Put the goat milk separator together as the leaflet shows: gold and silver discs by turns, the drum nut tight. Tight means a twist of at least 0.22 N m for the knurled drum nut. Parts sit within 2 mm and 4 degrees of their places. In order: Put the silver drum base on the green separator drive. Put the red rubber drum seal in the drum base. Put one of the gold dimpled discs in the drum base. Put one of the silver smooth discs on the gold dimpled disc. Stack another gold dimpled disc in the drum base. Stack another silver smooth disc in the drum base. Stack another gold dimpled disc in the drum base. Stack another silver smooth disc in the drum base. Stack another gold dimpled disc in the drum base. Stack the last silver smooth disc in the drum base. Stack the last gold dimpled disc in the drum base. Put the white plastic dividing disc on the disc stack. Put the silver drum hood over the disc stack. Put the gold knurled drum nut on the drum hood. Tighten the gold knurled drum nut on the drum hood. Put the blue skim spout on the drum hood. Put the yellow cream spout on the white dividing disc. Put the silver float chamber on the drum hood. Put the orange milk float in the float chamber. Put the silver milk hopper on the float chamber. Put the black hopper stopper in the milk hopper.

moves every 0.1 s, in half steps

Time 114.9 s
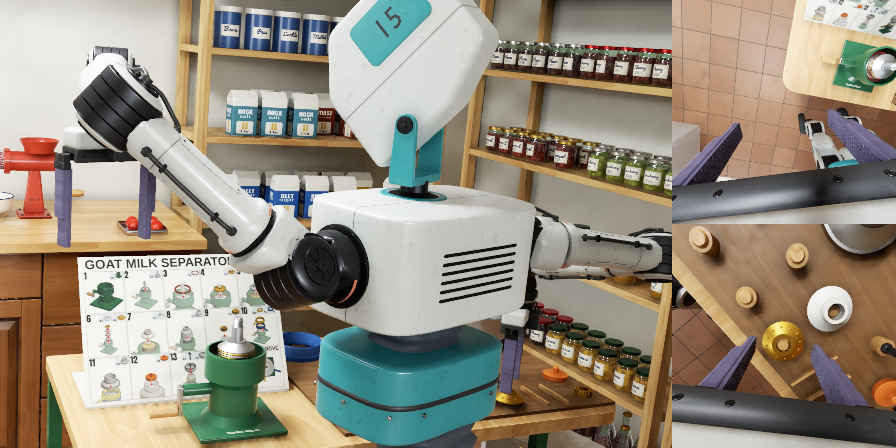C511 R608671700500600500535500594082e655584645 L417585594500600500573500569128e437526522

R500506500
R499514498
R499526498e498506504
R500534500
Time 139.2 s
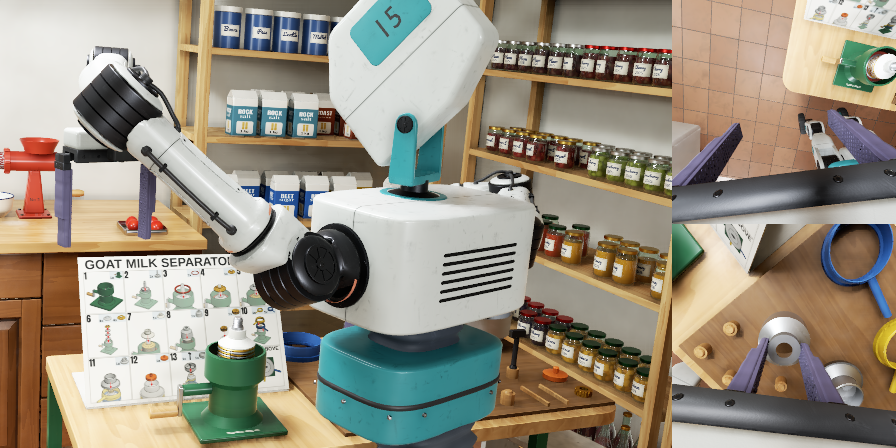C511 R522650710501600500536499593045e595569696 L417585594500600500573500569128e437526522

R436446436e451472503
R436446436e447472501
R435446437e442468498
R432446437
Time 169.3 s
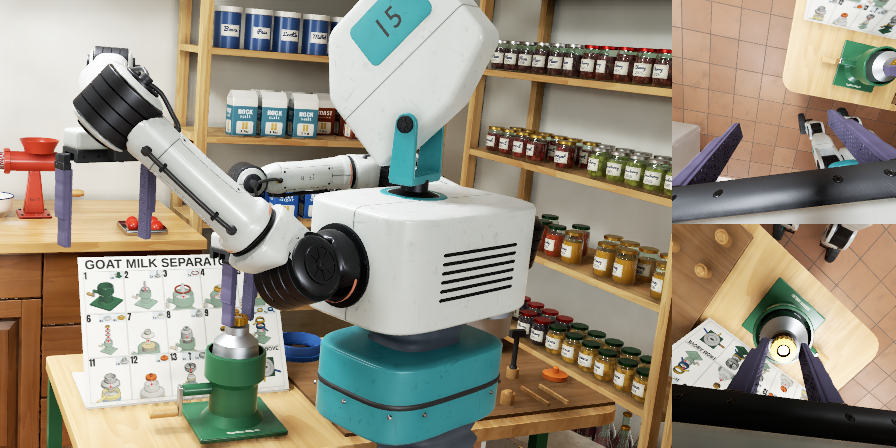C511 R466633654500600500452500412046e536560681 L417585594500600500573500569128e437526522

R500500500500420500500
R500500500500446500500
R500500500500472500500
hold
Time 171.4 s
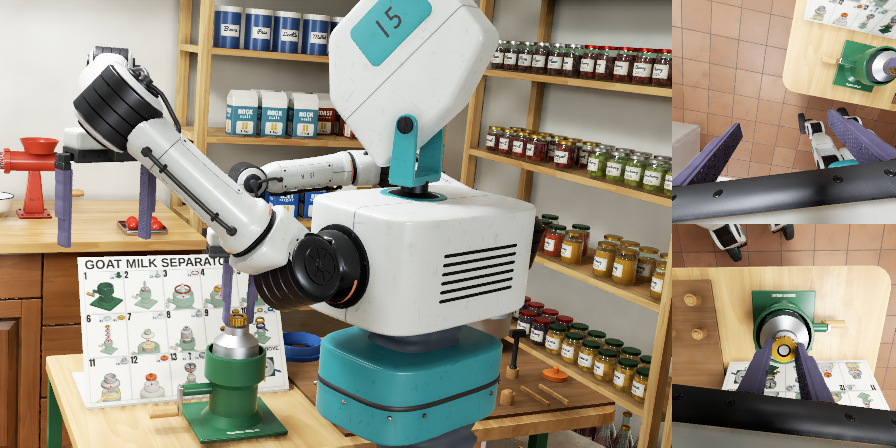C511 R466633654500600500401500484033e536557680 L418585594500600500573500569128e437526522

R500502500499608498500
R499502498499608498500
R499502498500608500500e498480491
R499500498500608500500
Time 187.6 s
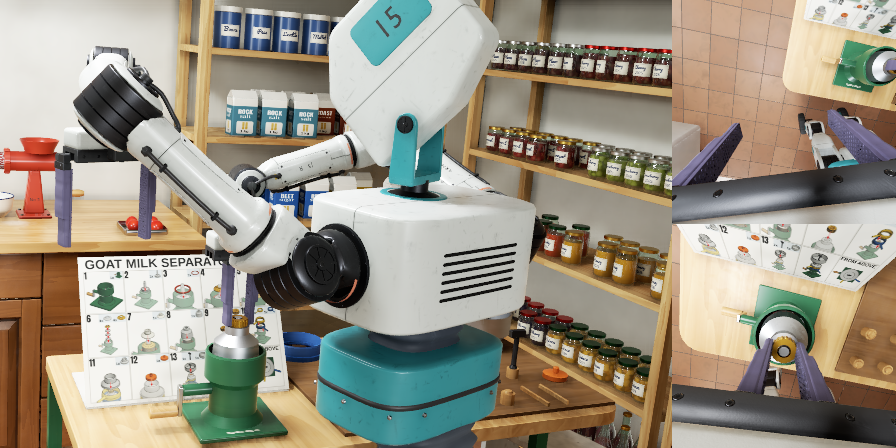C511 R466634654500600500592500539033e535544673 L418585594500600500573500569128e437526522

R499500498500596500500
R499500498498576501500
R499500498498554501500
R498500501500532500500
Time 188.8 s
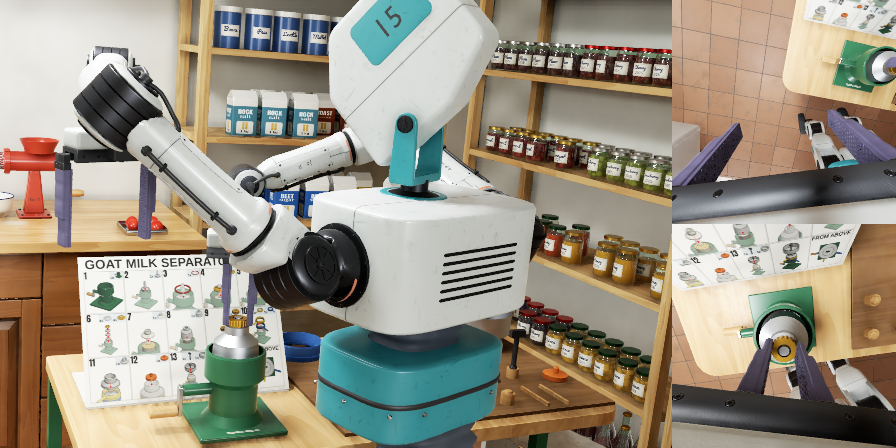C511 R466634654500600500599500512033e535543672 L418585594500600500573500569128e437526522

hold
R500500500500500500519
hold
hold
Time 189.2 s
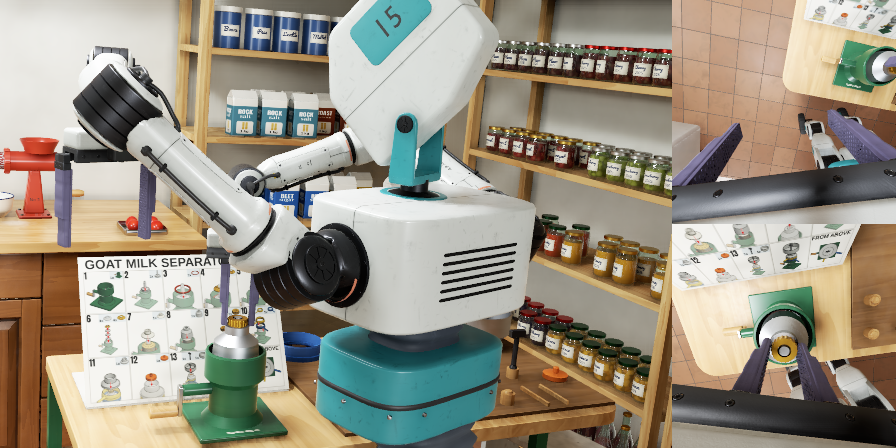C511 R466634654500600499599500512049e535543672 L417585594500600500573500569128e437526522

hold
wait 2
R500496500
R500484503
R503470510501498502540
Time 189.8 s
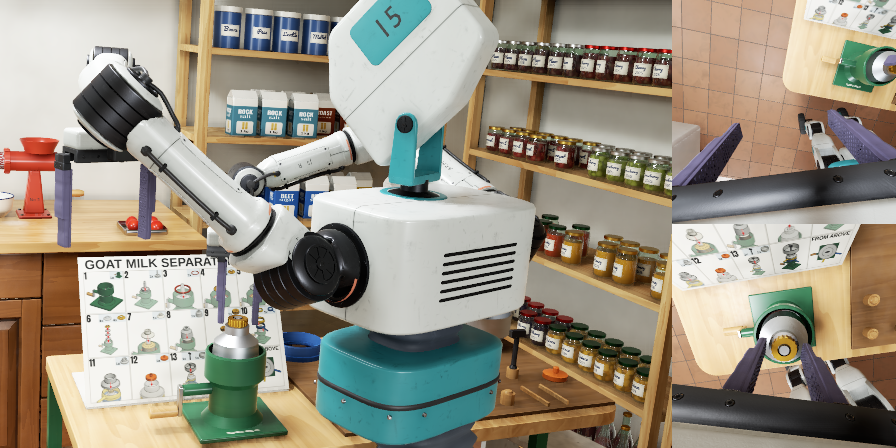C511 R466632654500600500599500512052e535542672 L417585594500600500573500569128e437526522

R509464524502494503540
R519470544505486503540
R533482571508478507540
R542490592512472508540e570488537
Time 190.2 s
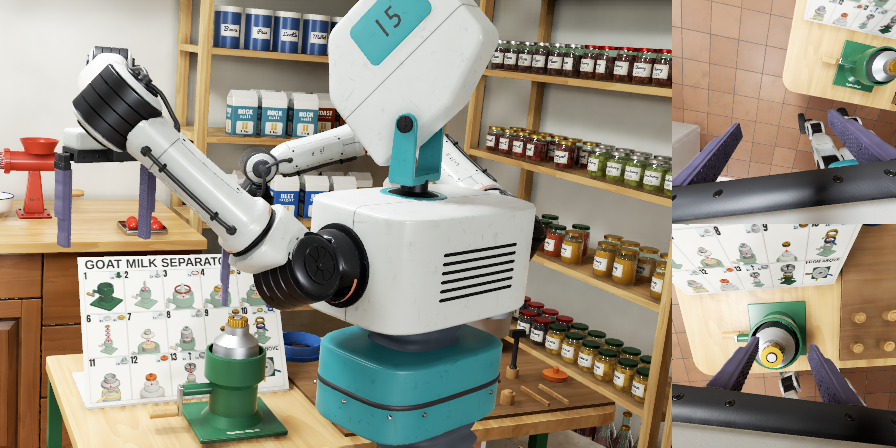C511 R470626664497600503597503523084e543539676 L417585594500600500573500569128e437526522

R544492600512468508540e575492537
R542490602512468508526
R538492605512468508500
R536492607513468510500
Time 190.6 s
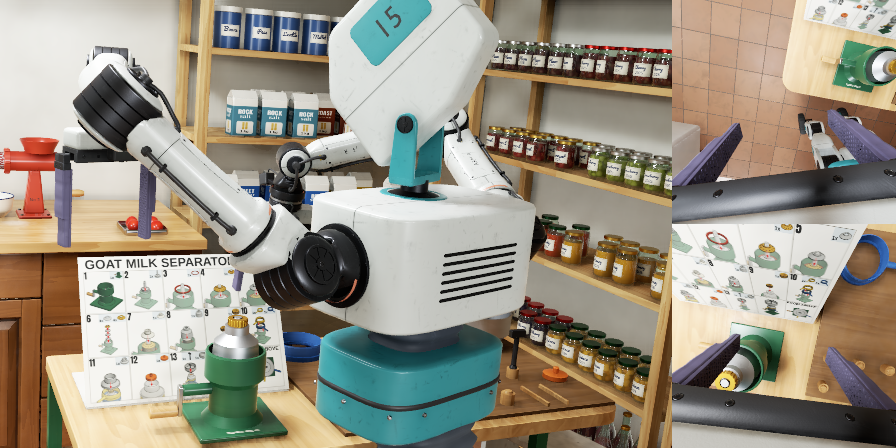C511 R479624686488599510588506546128e560539685 L417585594500600500573500569128e437526522

R533492606513468510500
R533490606515468509500
R530490606513468507500
R528490606512468508500
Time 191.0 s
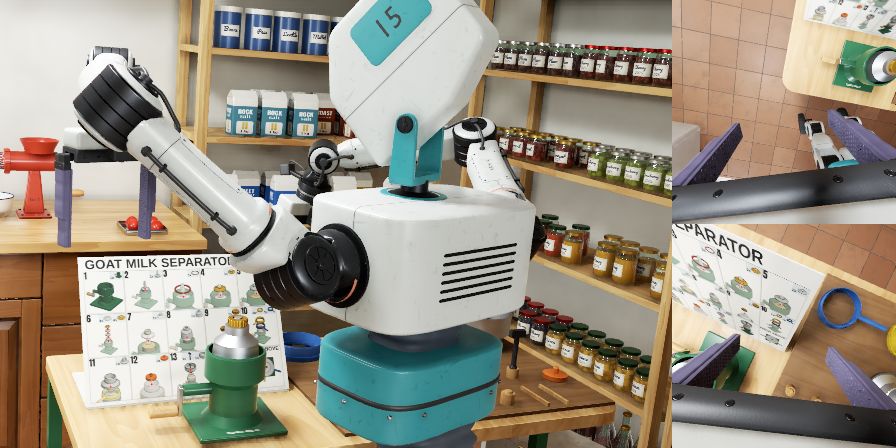C511 R486622710477596515574507567128e575544691 L418585594500600500573500569128e437526522

R529490607513468510500e551526513
R528492606513468510500
R524490604513468510500
R517494596512472508500
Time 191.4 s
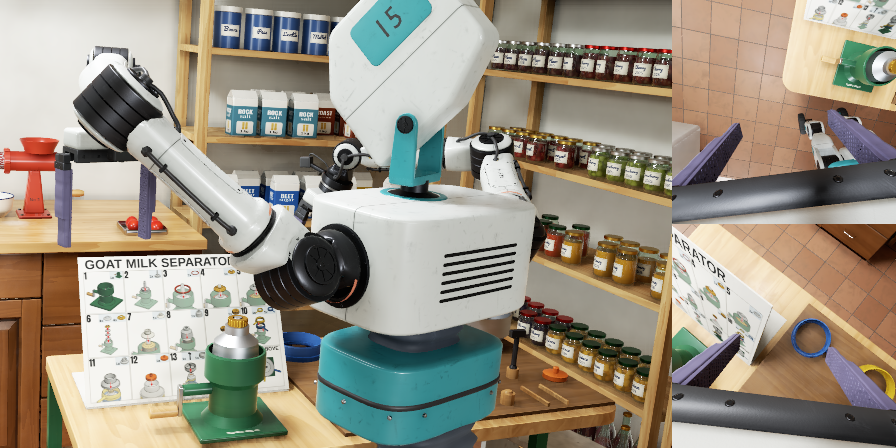C511 R492620733466593517554505584128e584551694 L418585594500600500573500569128e437526522

R511504575511478507500
R505526552509484505500
R502556534505490503500
R499582524504494502500
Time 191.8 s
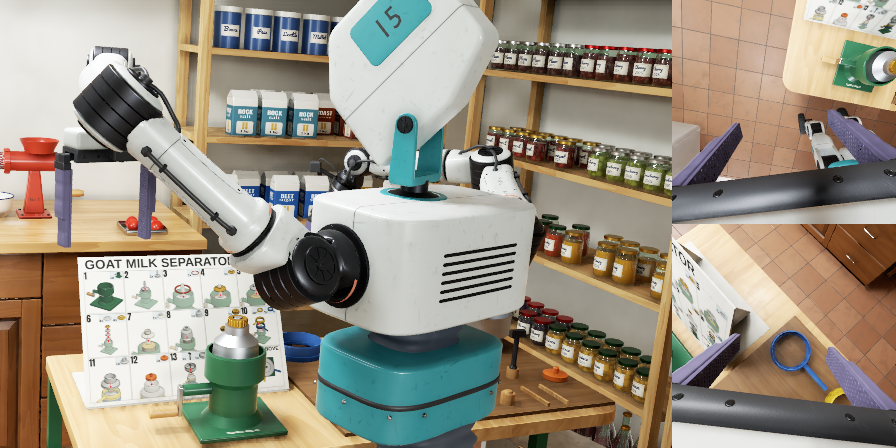C511 R494626746460590517543502590128e584559696 L418585594500600500573500569128e437526522

R498600520504494502500
R499606518504494502500
R502606519502494503500e482546506
R504602518502494503500e481548505
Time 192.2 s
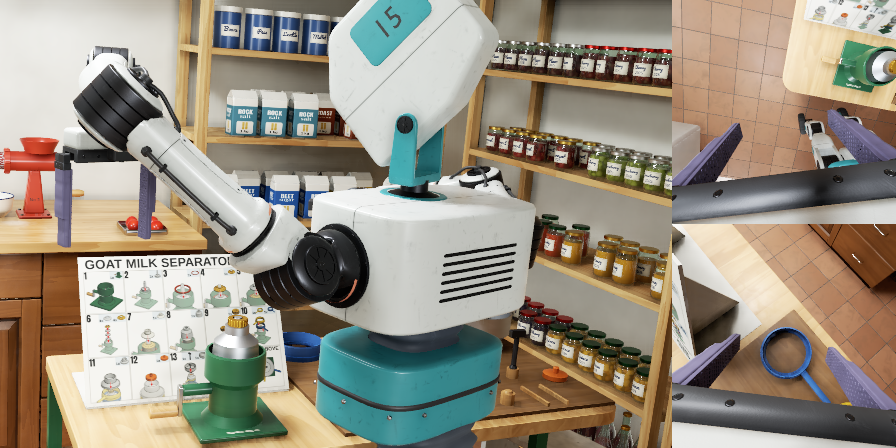C511 R493649750458589516538501592128e581569698 L417585594500600500573500569128e437526522

R505596519504496502500
R504584515503496500500
R502558509501498502500
R500530503
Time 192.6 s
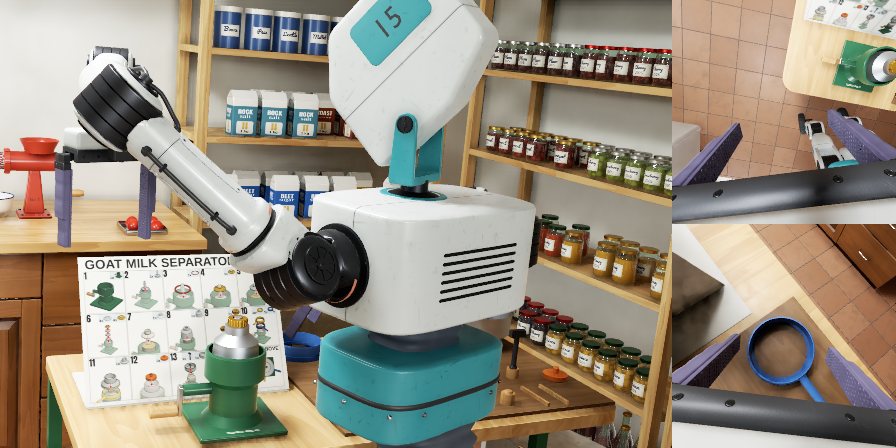C511 R494667754457589516535500594128e577580698 L417585594500600500573500569128e437526522

R500512500
hold
hold
R499506498
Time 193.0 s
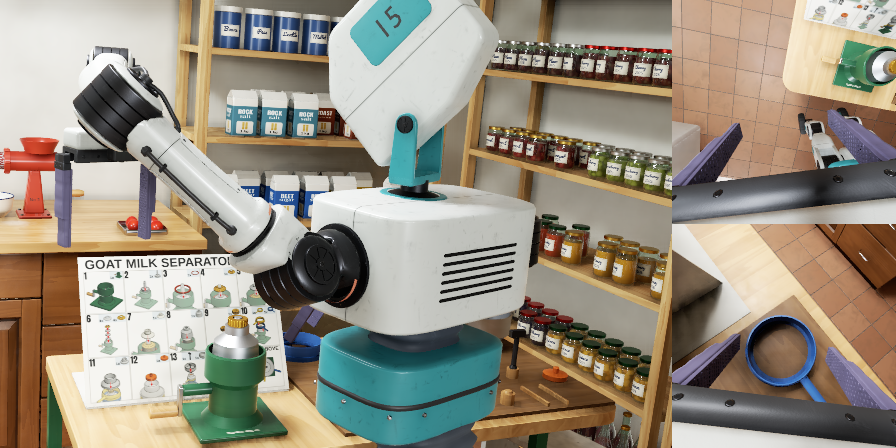C511 R494669754456588516536500593128e577581698 L417585594500600500573500569128e437526522

R498516497
R496528498
R497534500
R499530498
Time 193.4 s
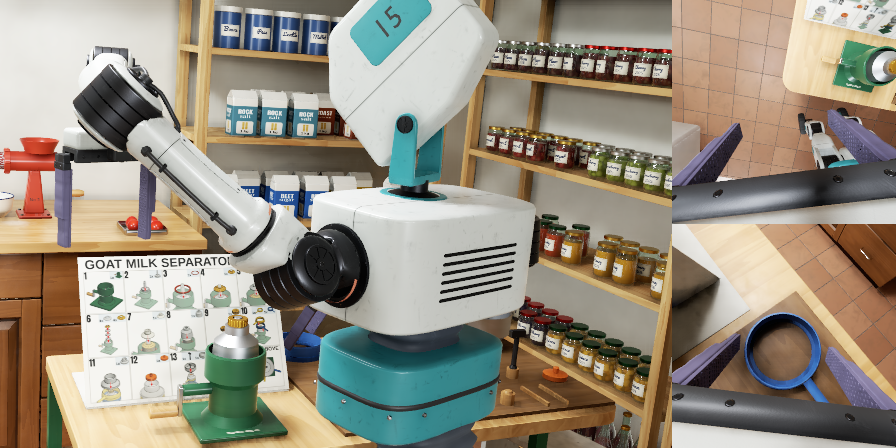C511 R494674753456588516536500593128e575584697 L417585594500600500573500569128e437526522

R499520498
R500508500
hold
hold
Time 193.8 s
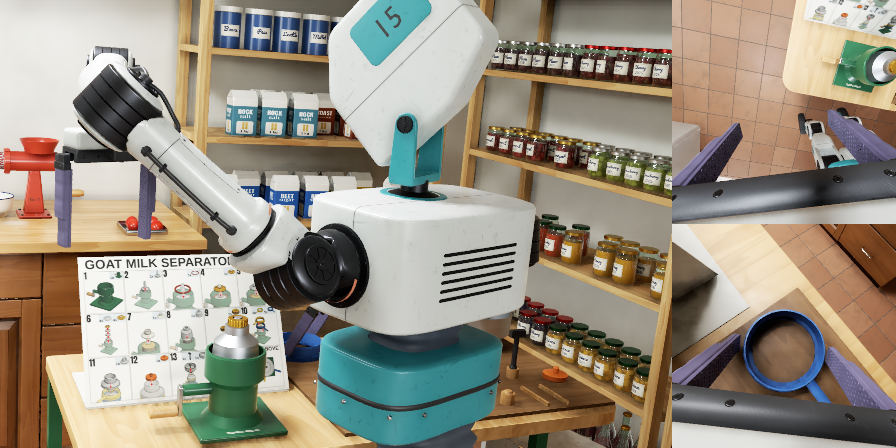C511 R494677753456588516536500593128e575585697 L417585594500600500573500569128e437526522

R501500502500500500460
R500502500500500500460
R500502500500500500460
hold
hold
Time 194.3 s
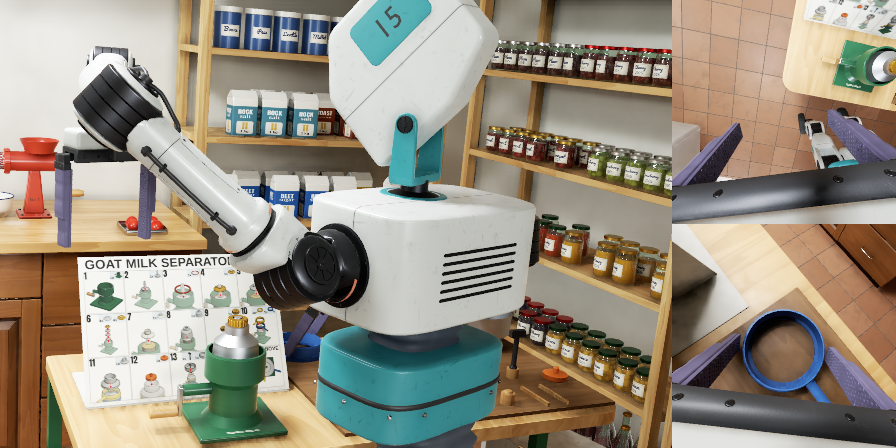C511 R494677753456588517536500593128e575586697 L417585594500600500573500569128e437526522

hold
hold
R500500500500500500460
R500500500500500500490
R500500500500500500490
R500500500500500500490
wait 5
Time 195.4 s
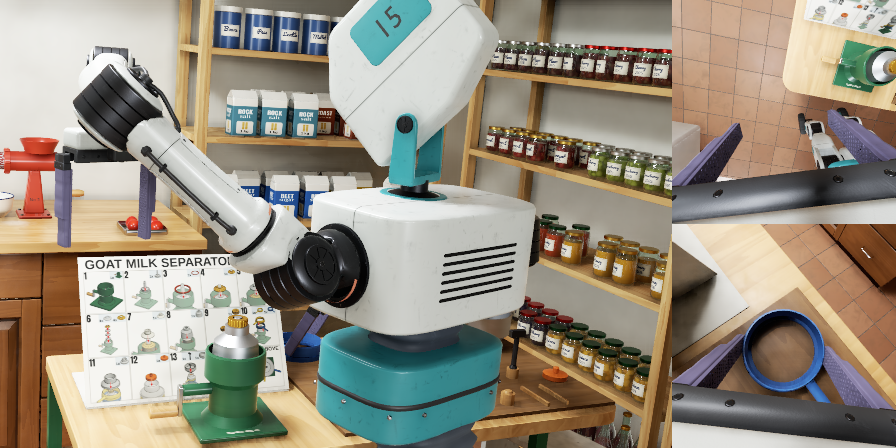C511 R494677753456588516536500593115e575586697 L417585594500600500573500569128e437526522

R499486498
R500470497
R500444497
R497422492
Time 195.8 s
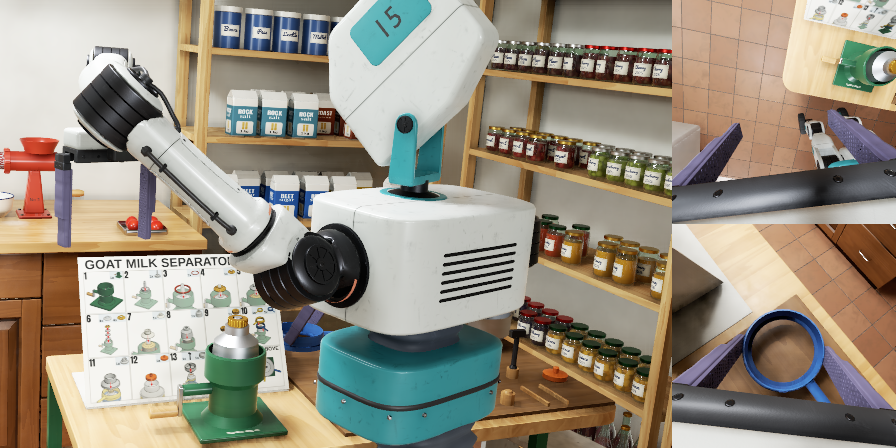C511 R494668752456588517536500593115e577581697 L417585594500600500573500569128e437526522

R497404490
R497396487499502498500
R499392486e520440497
R499394486e518442494
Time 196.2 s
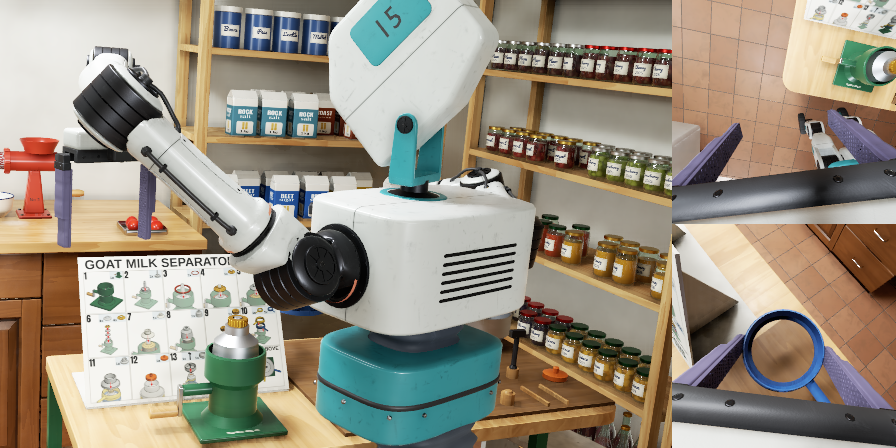C511 R493645750457589517537500593115e582569697 L417585594500600500573500569128e437526522

R498394488500500500500
R497394490
R498396488500502500500
R500398490
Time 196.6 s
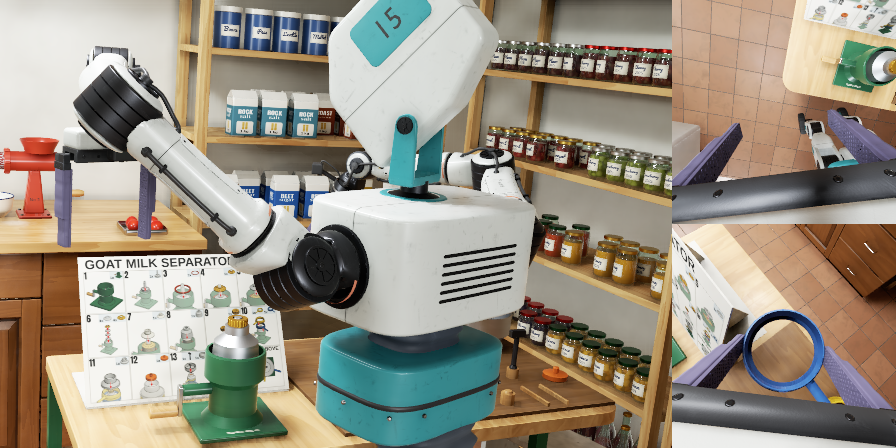C511 R493622747457588518538500593115e586559696 L417585594500600500573500569128e437526522

R501412489
R499432486
R496460470500504500500
R494484451499506498500
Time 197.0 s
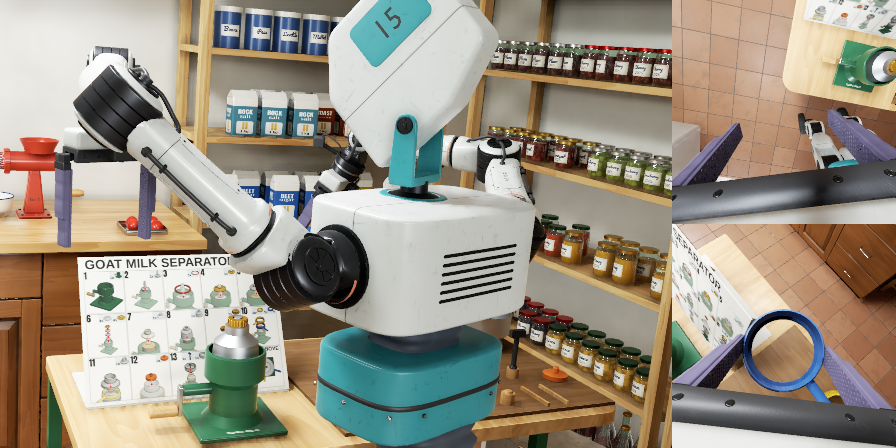C511 R493609742457588519540500592115e587553694 L417585594500600500573500569128e437526522

R489496427500508500500e518474491
R482500407500508500500e516470488
R478502395500510500500
R474502393497510500500
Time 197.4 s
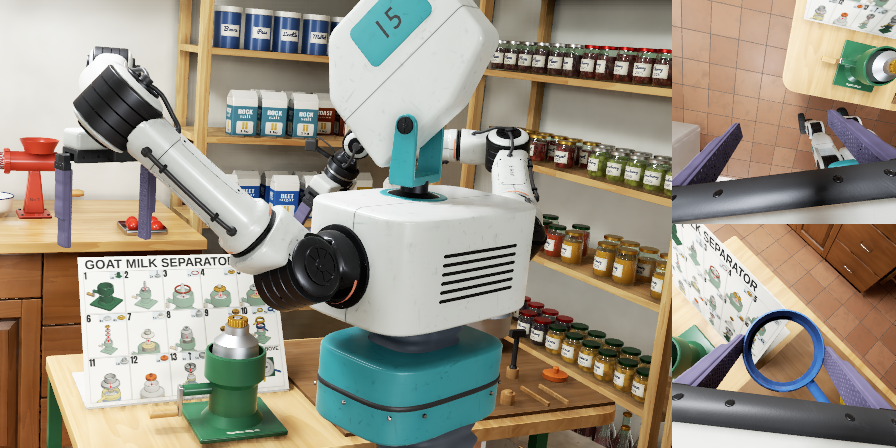C511 R489609721459588522546499589115e590547692 L417585594500600500573500569128e437526522

R472506397497510500500
R473514401499510498500
R471518403500510500500e462468487
R469518402498510501500e452466484
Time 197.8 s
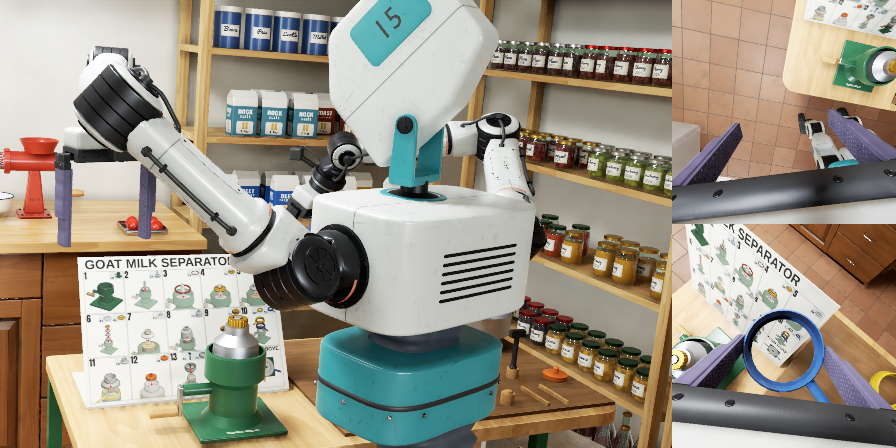C511 R483612699461588525553499585115e584540689 L417585594500600500573500569128e437526522

R466520402498510501500
R464522403500510500500
R464522403499512498500
R466522402497512500500
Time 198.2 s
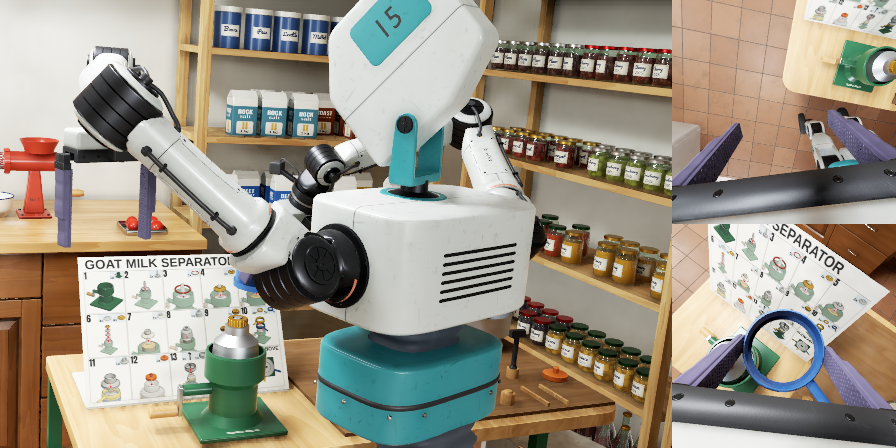C511 R475617678463589528560499580115e569534684 L417585594500600500573500569128e437526522

R464522403498510501500e417478459
R460522407500508500500
R464520419500508500500
R472518436498508501500
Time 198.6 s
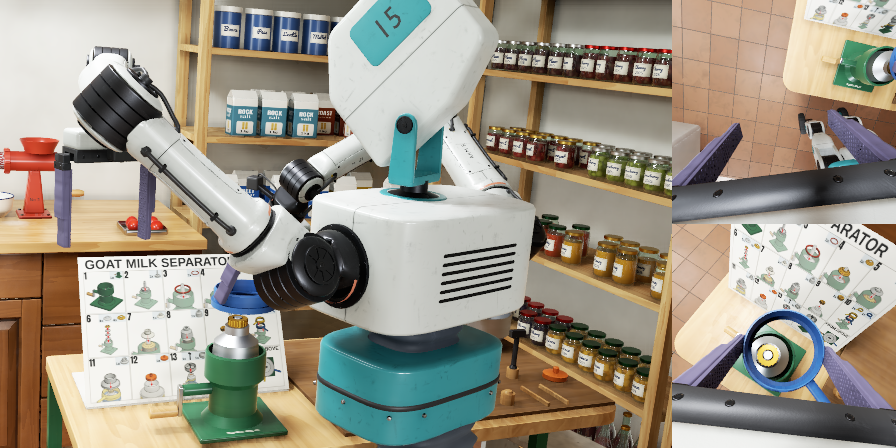C511 R467622658465589531566499575115e550531675 L417585594500600500573500569128e437526522

R485518461
R494518482
R498512494
R500504497500500500500
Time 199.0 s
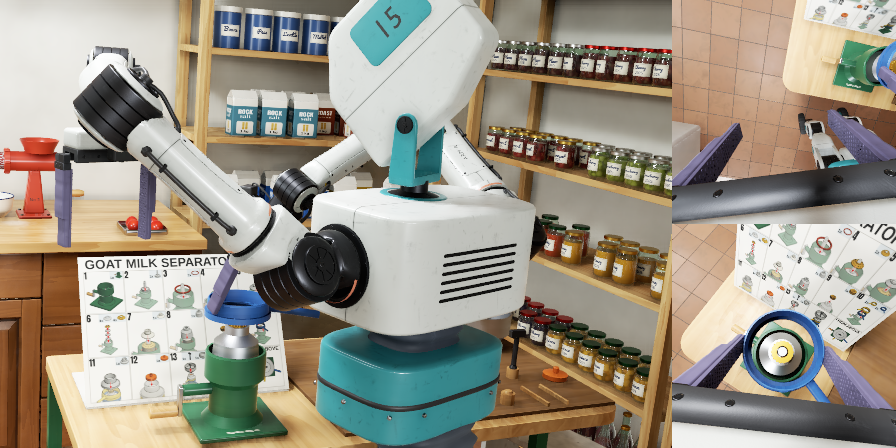C511 R465625655465589531567500575115e545532672 L417585594500600500573500569128e437526522

hold
hold
R501512502
R503528500
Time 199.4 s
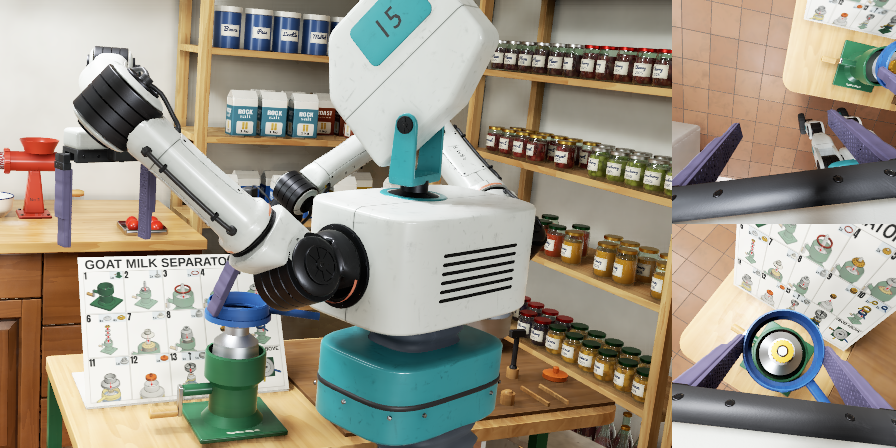C511 R466627655465589531567500575115e544532672 L418585594500600500573500569128e437526522

R502548499
R500560500e473522495
R500562500
R502556499
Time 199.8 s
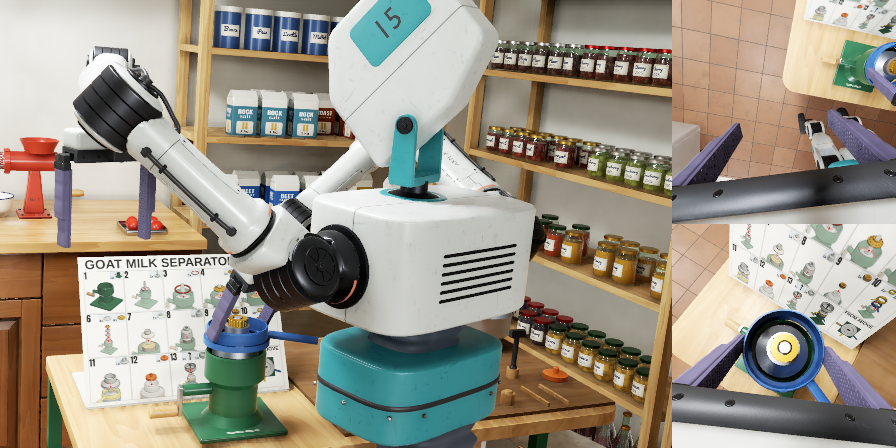C511 R466640654465589531567500574115e539537672 L417585594500600500573500569128e437526522

R502542499
R502526499
hold
R502506499
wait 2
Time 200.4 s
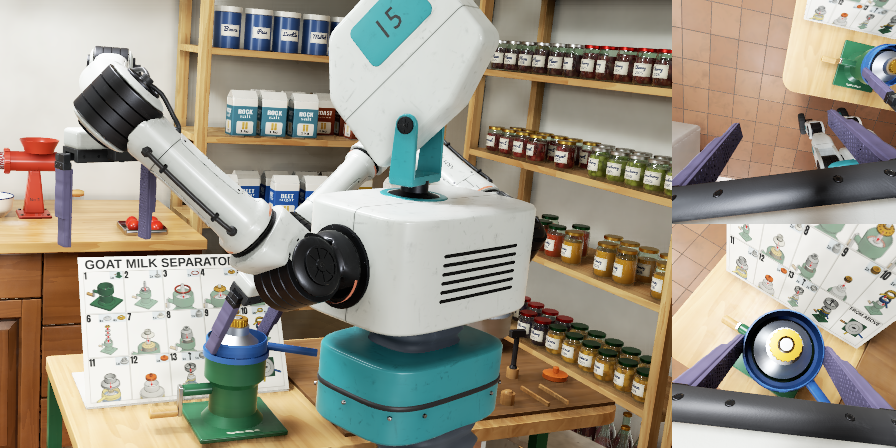C511 R466644654465588531567500575115e537541672 L418585594500600500573500569128e437526522

R502506499500500500514
hold
hold
hold
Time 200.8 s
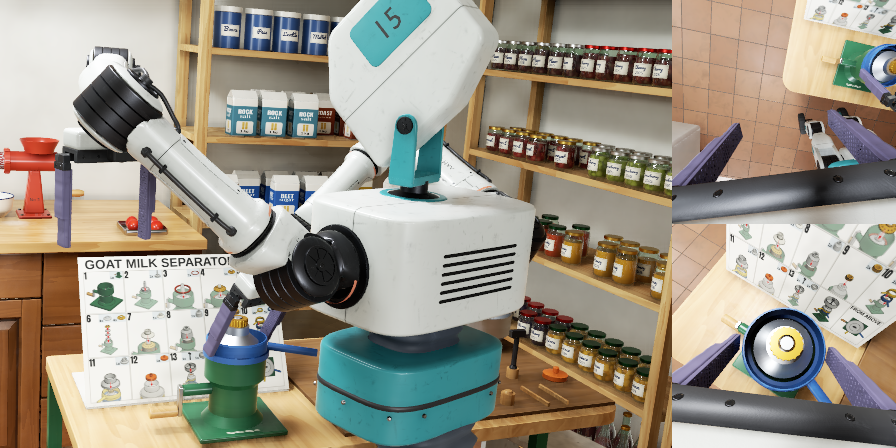C511 R466645654465588531567500575128e537541672 L417585594500600500573500569128e437526522

hold
hold
R500488500
R500472503
R506448511
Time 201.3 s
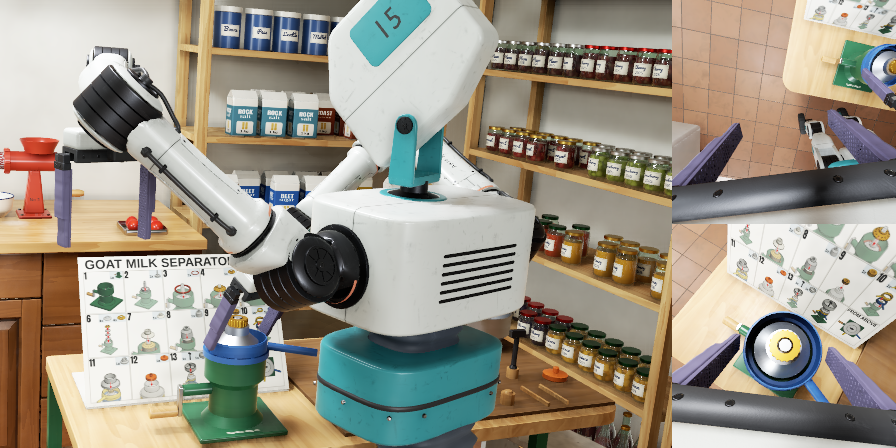C511 R466640655465588531567500575128e538539672 L417585594500600500573500569128e437526522

R515432522499502498500
R529436543e562464517
R541452565499502498500
R551478577498504497500
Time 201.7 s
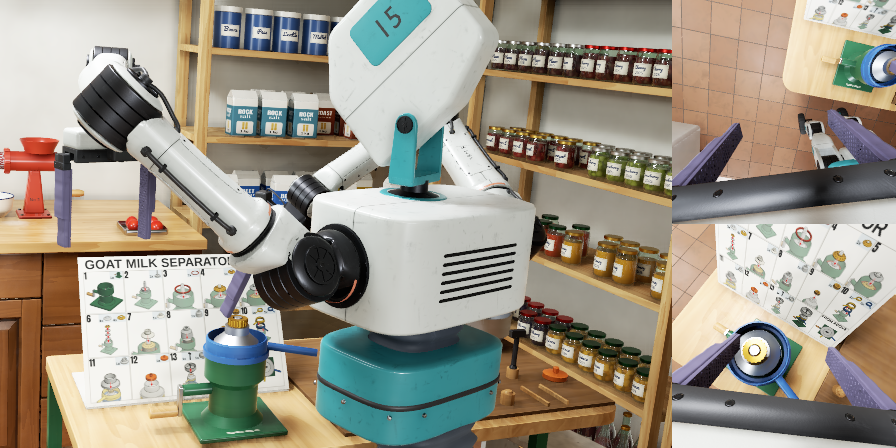C511 R473628666466589531568500574128e552533677 L417585594500600500573500569128e437526522

R554500585
R555514589499504498500
R555522589499504498500e579540545
R558528587498504497500e581560548
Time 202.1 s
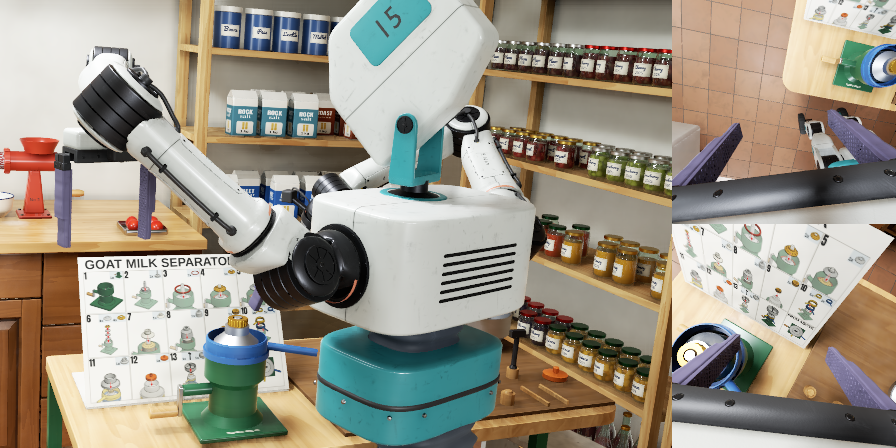C511 R485631685468590530569501572128e569538687 L417585594500600500573500569128e437526522

R560532588e583566541
R560532588500504497500e582570532
R559532584500504497500e573554518
R557534585499504498500e567550511
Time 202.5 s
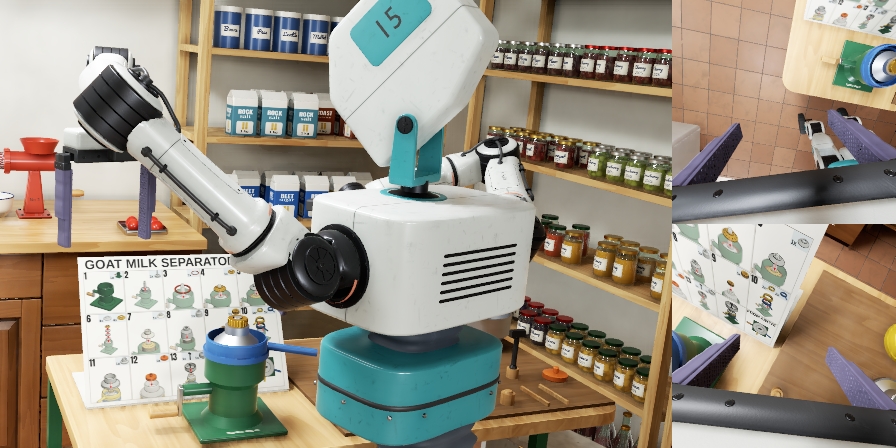C511 R498638704470591530571500570128e587552694 L417585594500600500573500569128e437526522

R555534586498504497500e562550507
R558532587
R560528585499504498500
R560528582499504498500
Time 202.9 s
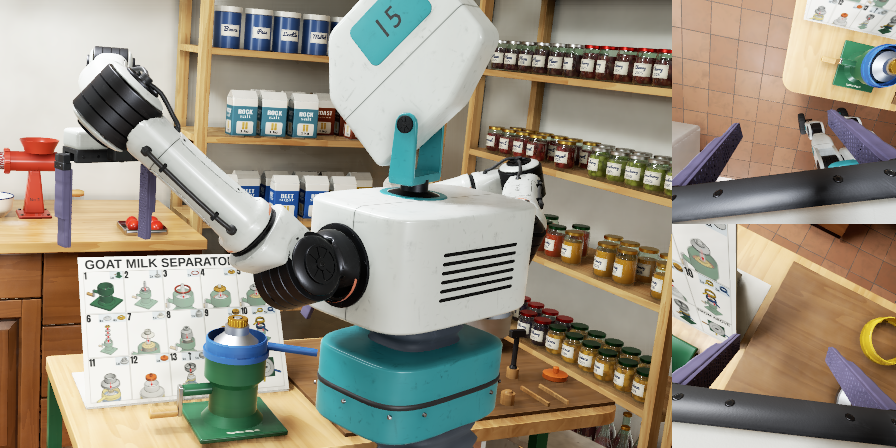C511 R511645723473592528573501568128e600562694 L417585594500600500573500569128e437526522

R557530582499504498500e539534495
R557534585499504498500
R558536587499504498500
R560534588499504498500
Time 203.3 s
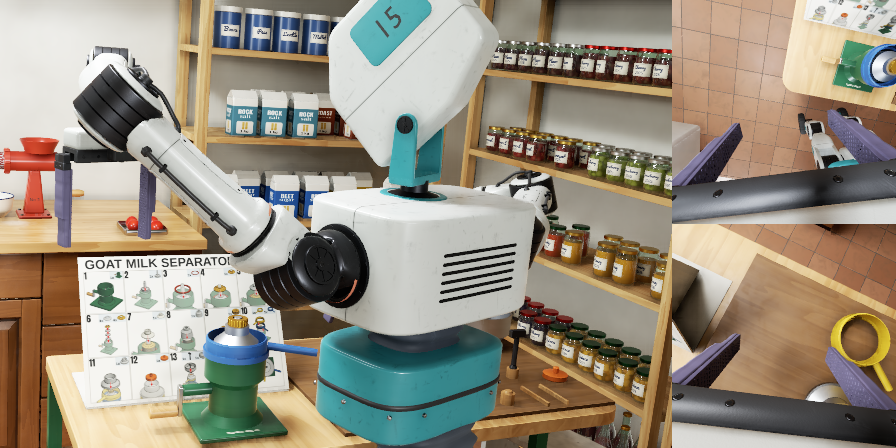C511 R524653742474593527575501567128e606568693 L417585594500600500573500569128e437526522

R558534589500504497500
R557534588500502497500
R557534588499502498500
R557532588499504498500
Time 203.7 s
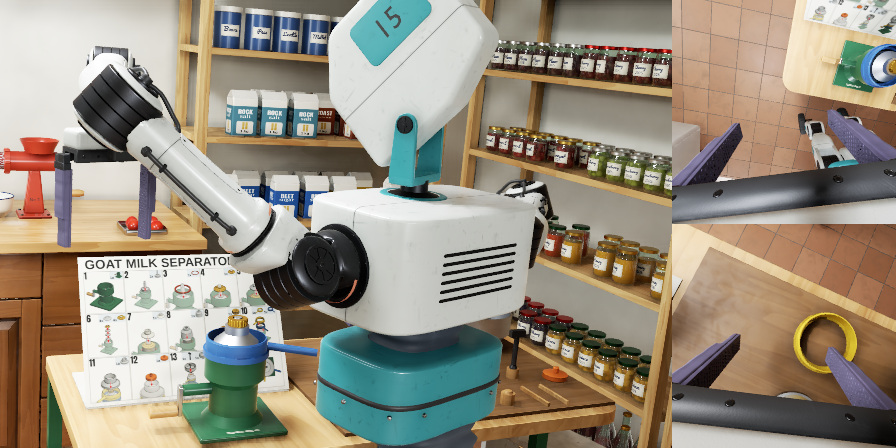C511 R537661762476594526576501565128e605573694 L417585594500600500573500569128e437526522

R556532583500504497500
R549528571500502497500
R540524557500502497500
R526522536
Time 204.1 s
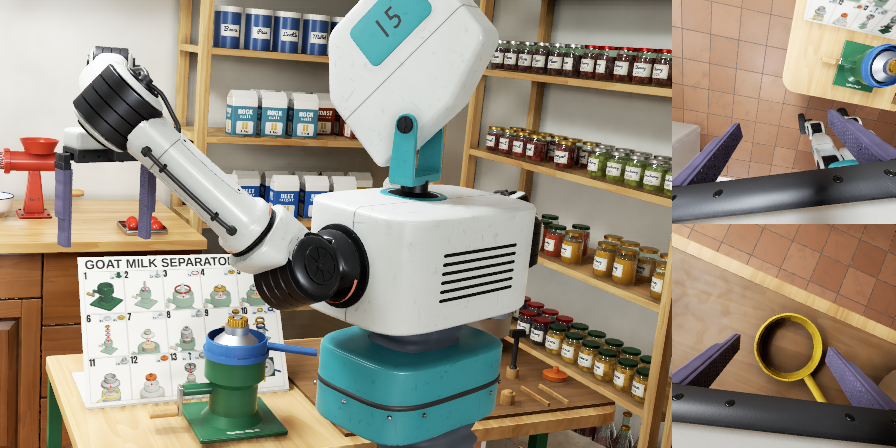C511 R547667776478594526577500564128e597579696 L417585594500600500573500569128e437526522

R511520517
R502512506
hold
hold
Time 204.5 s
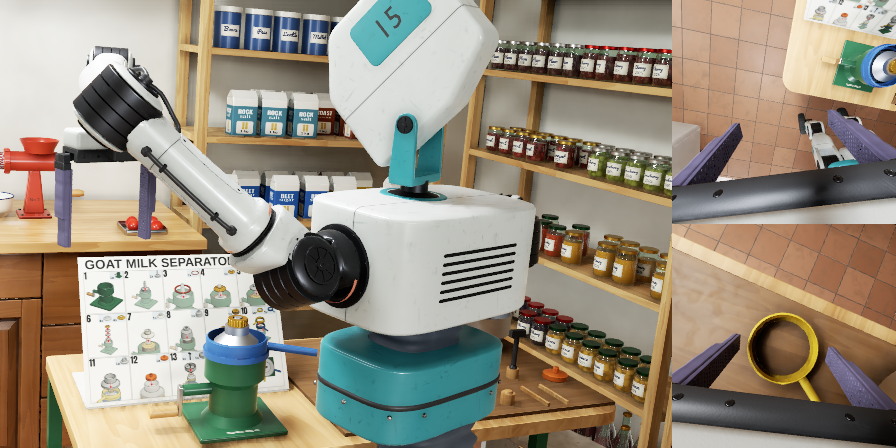C511 R547669777479594526577500564128e595581697 L417585594500600500573500569128e437526522

hold
R501508502
R501516502
R500526500
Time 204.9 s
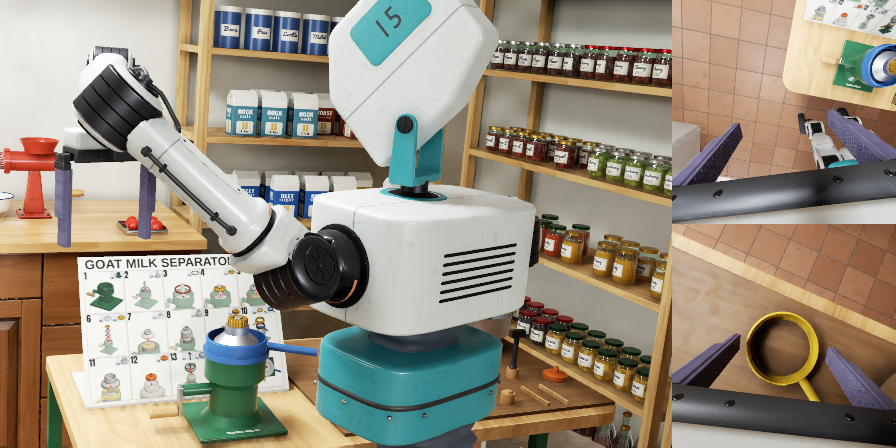C511 R548671777479594526577500564128e595582697 L417585594500600500573500569128e437526522

R499534498
R497530500
R497520500
R500508500
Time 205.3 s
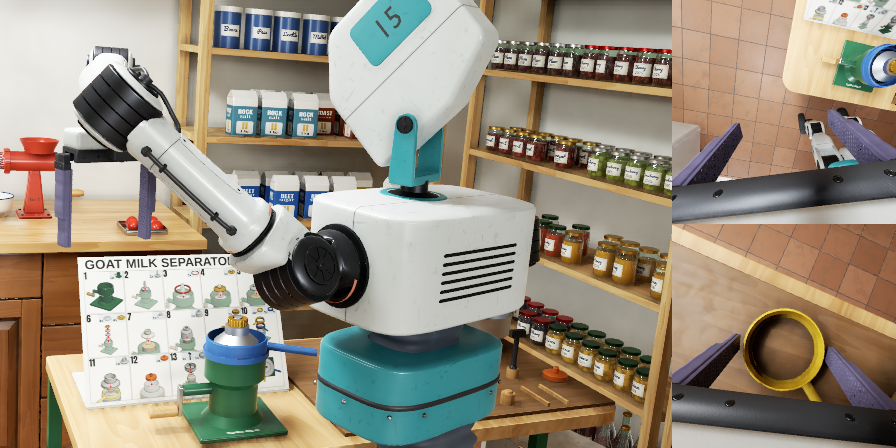C511 R547677777479594526577500564128e593585697 L417585594500600500573500569128e437526522

hold
R500500500
R498500501500500500460
R500500500500500500460
R500500500500500500460
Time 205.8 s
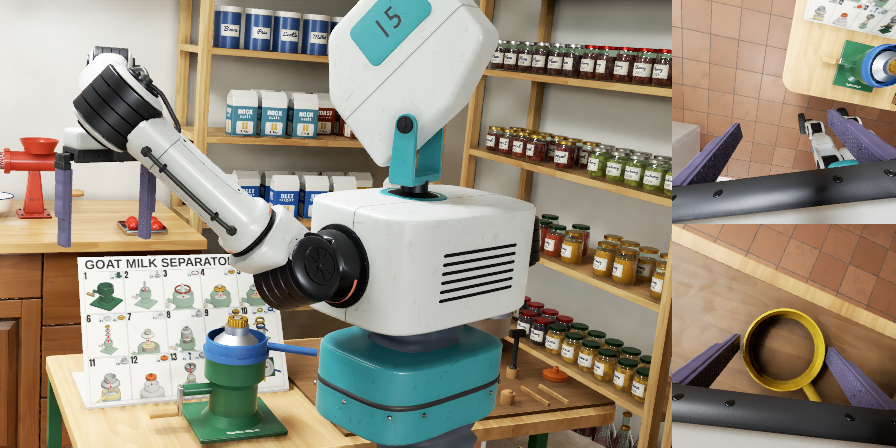C511 R547677777479594526577500564128e592586697 L417585594500600500573500569128e437526522

hold
hold
hold
R500500500500500500460
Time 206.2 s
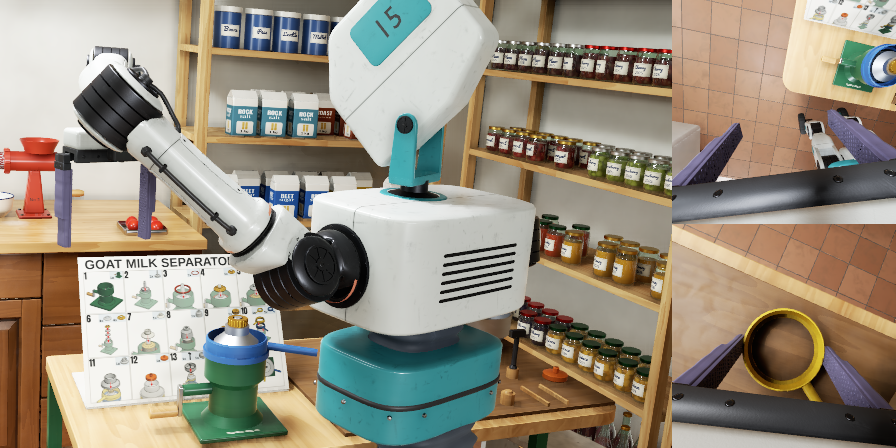C511 R547677777479594527577499563115e592586697 L417585594500600500573500569128e437526522

R500500500498500501490
R500500500500500500490
R499502498500500500490
hold
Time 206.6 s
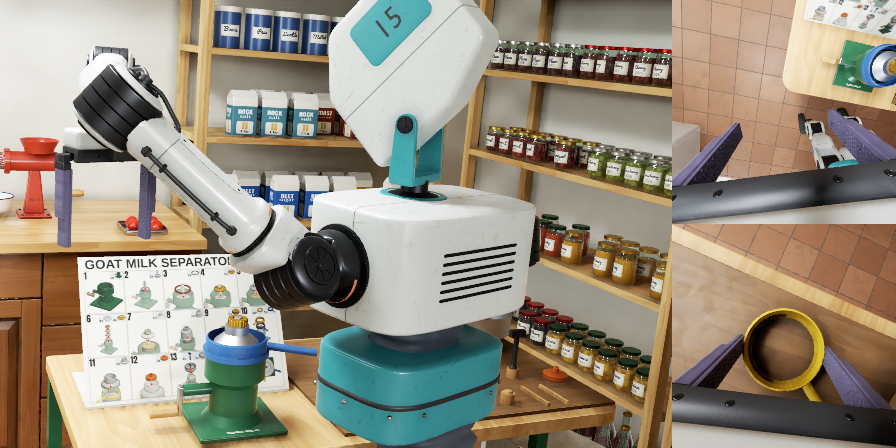C511 R547677777479594527577500563115e592586697 L417585594500600500573500569128e437526522

R500500500
hold
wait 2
R499488498e503484500
R496472495500502500500
